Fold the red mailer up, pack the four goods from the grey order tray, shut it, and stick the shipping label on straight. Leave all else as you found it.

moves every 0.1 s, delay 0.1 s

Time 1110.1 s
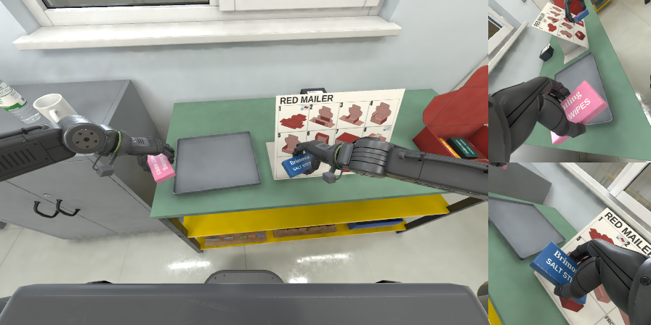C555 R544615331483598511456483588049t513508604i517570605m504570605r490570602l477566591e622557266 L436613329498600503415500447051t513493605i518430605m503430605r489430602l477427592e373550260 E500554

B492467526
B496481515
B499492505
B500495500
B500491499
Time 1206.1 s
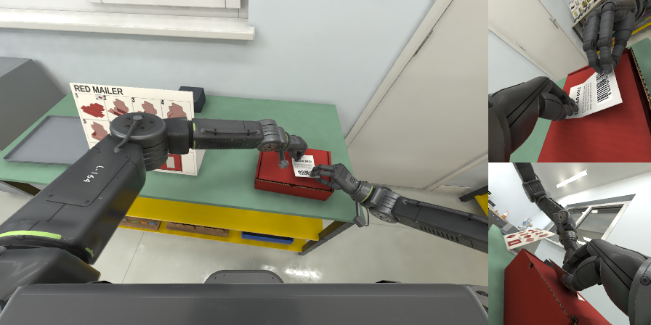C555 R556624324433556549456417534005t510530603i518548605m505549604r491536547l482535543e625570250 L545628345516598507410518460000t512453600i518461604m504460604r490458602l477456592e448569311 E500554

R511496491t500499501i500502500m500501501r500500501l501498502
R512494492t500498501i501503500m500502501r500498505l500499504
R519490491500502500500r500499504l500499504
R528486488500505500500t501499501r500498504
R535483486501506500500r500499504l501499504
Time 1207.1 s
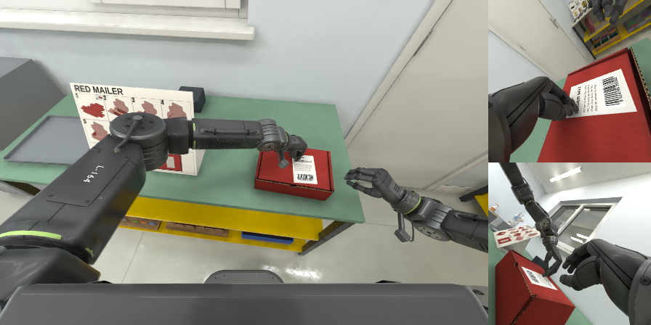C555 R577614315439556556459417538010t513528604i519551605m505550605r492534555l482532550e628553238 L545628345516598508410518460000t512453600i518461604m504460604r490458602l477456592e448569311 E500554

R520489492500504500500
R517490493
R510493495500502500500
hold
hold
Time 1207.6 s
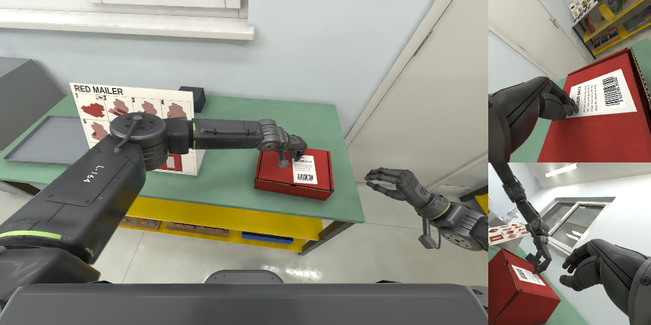C555 R587609312442556559461417540010t513527604i519551605m505550605r492534555l482532550e628546234 L545628345516598508410518460000t512453600i518461604m504460604r490458602l477456592e448569311 E500554

hold
L498502500500501500500
L498502500500502500500
L498502502500503500500
L498502503500503500500
L497502504500503500500
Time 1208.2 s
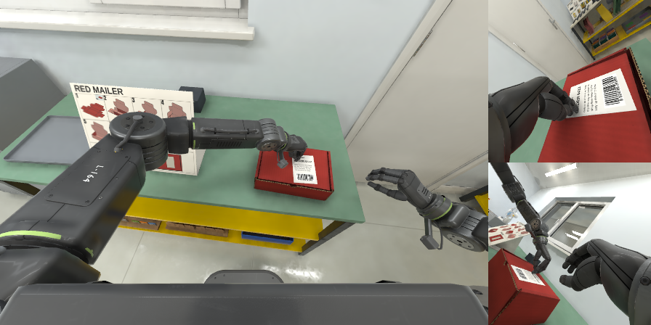C555 R587609312442556559461417540010t513527604i519551605m505550605r492534555l482532550e628545234 L544628346516598507409518462000t512453600i518461604m504460604r490458602l477456592e448568312 E500554

L497502504500503500500
L497502504500503500500
L497502504500503500500
L497502505500504500500
L498502504500504500500
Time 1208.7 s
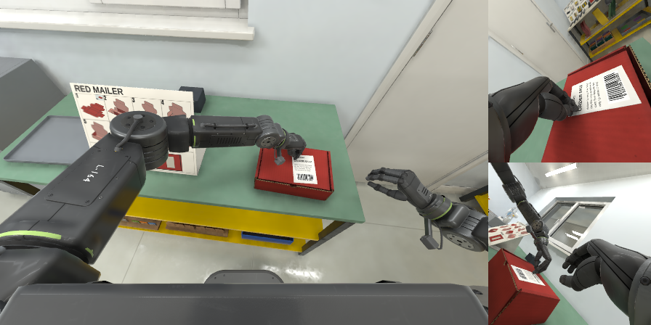C555 R587609312442556559461417540010t513527604i519551605m505550605r492534555l482532550e628545234 L544628348516598507408518466000t512453600i518461604m504460604r490458602l477456592e448568312 E500554

L498502504
L498502503500502500500
hold
hold
hold
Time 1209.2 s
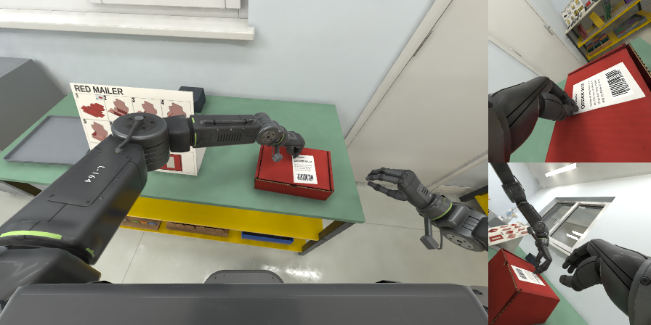C555 R587609312442556559461417540010t513527604i519551605m505550605r492534555l482532550e628545234 L544628349517598506406518469000t512453600i518461604m504460604r490458602l477456592e449569311 E500554

hold
L499498498e502495501
L499495497
L500492496500499500500
L502490494
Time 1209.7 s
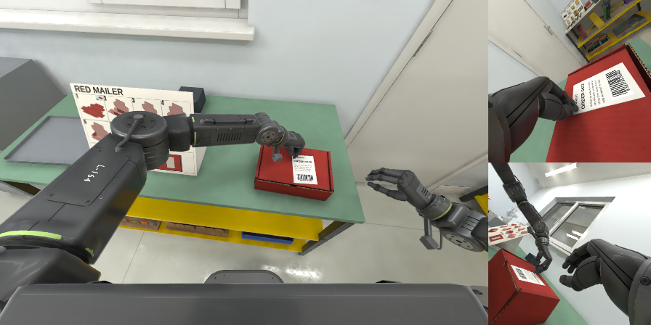C555 R587609312442556559461417540010t513527604i519551605m505550605r492534555l482532550e628546234 L543628349517598506406518469000t512453600i518461604m504460605r490458602l477456592e449568311 E500554

L507491487500499500500
L513495480
L517498474
L518498472
L519497471
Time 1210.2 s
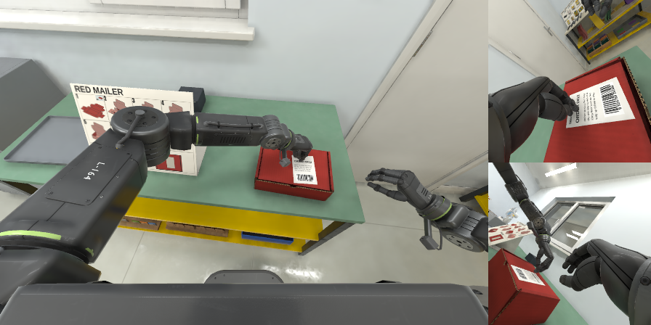C555 R587609311442556559461417540010t513527604i519551605m505550605r492534555l482532550e628546234 L548626342516598506407517468000t512453600i518461604m504460605r490458602l477456592e450566312 E500554

R499499499 L519497471e514501499
L519498471
L519499471e514510497
L520500470e514518494
L520500472e514523493
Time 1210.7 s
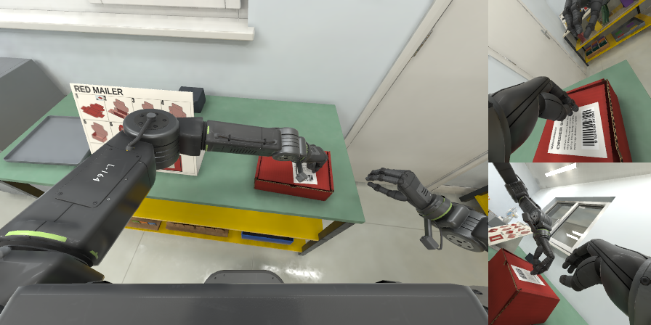C555 R587609311442556559461417540010t513527604i519551605m505550605r492534555l482532550e628545234 L556625330516598506407517468000t512453600i518461604m504460605r490458602l477456592e455567311 E500554

L515501478e512522492
L510503485
L506505490e506516494
L504506492
L501506494e502516494
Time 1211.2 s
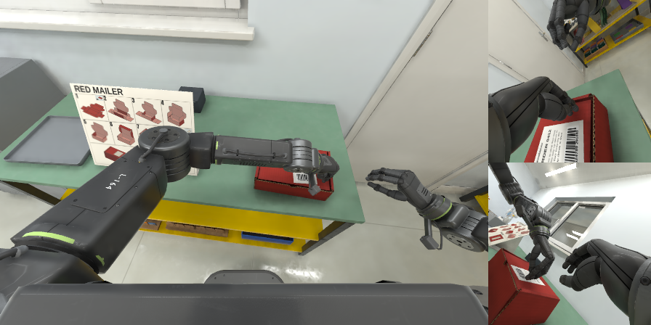C555 R587609311442556559461417540010t513527604i519551605m505550605r492534555l482532550e628545234 L562626323516598506407517468000t512453600i518461604m504460605r490458602l477456592e459575308 E500554

L500504496
L498504497e500514494
L498504498
L499503499
hold
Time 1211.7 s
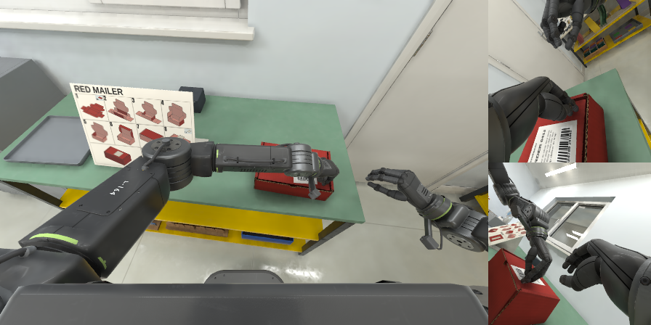C555 R587609311442556559461417540010t513527604i519551605m505550605r492534555l482532550e628545234 L562628322516598506407517468000t512453600i518461604m504460605r490458602l477456592e459580306 E500554

hold
hold
L497500499
L496500499
L495500499
L494500500
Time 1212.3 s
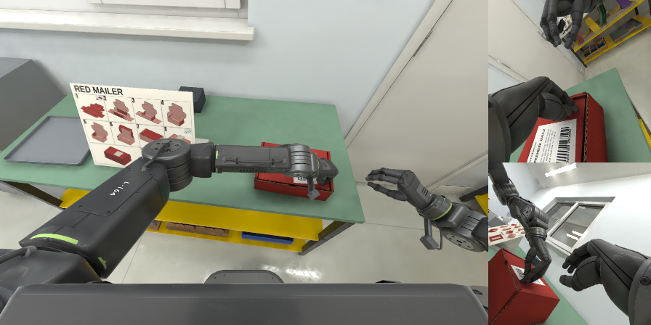C555 R587609311442556559461417540010t513527604i519551605m505550605r492534555l482532550e628545234 L562629322516598506407518468000t512453600i518461604m504460605r490458602l477456592e459581306 E500554

L494500500
L495500500
L495500500
L495500500
L494500500
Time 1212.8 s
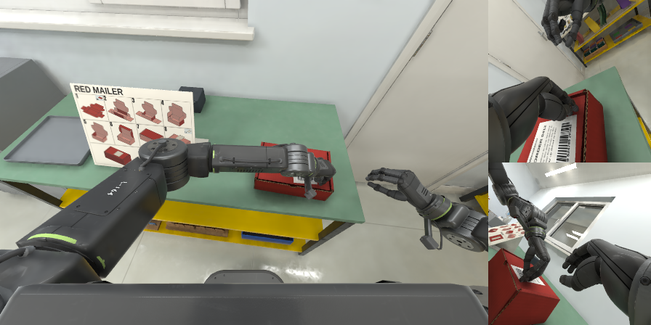C555 R587609312442556559461417540010t513527604i519551605m505550605r492534555l482532550e628545234 L560629322516598506407518468000t512453600i518461604m504460605r490458602l477456592e457581306 E500554

L494500500i497519489m501512494r500504500l500504500
hold
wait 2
Lm502510494
hold
hold
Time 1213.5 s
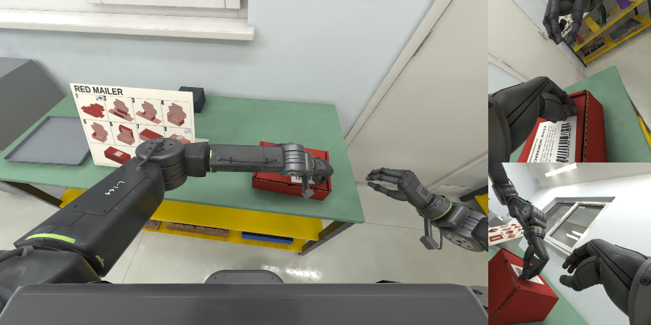C555 R587609312442556559461417540010t513527604i519551605m505550605r492534555l482532550e628545234 L559629322517598506407518468000t511453599i518462604m503461605r490462602l477460592e455581307 E500554

Lt506478484
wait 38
L499498499
L499496499
L497496500
L494497501t505482488i498514492m501506495r500496500l500496500
L491498503
L490499503t505483489i498513493m502506496
L492500502t507479484i498516491m502507495
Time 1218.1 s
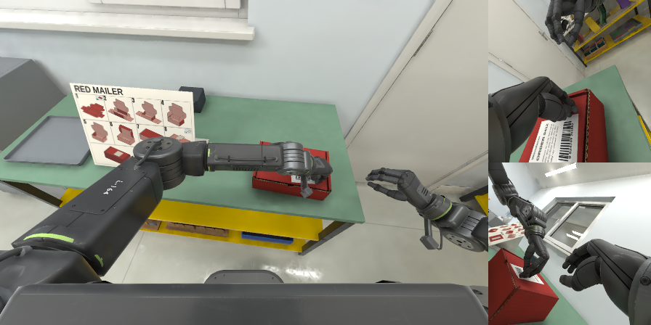C555 R587609311442556559461417540010t513527604i519551605m505550605r492534555l482532550e628545234 L557628323516598506407517468000t511453599i518463603m502461604r490460602l477458592e454581307 E500554

L496502500
L498504499t505479485m500508495
L498504499
L493503500
L486502501
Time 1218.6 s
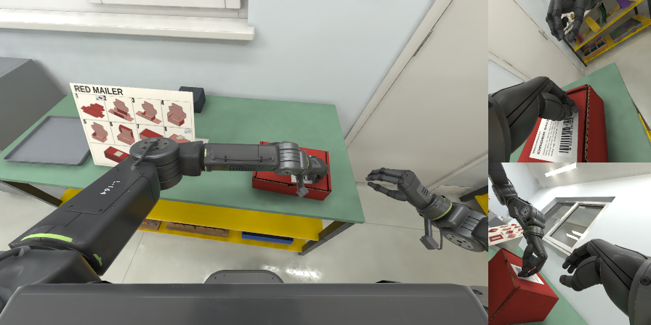C555 R587609311442556559461417540010t513527604i519551605m505550605r492534555l482532550e628545234 L556629323517598506407518468000t511451599i517463603m503461603r490458602l477456592e452581307 E500554

L482501502
L481501502
L481501502
L481501502
L480501502
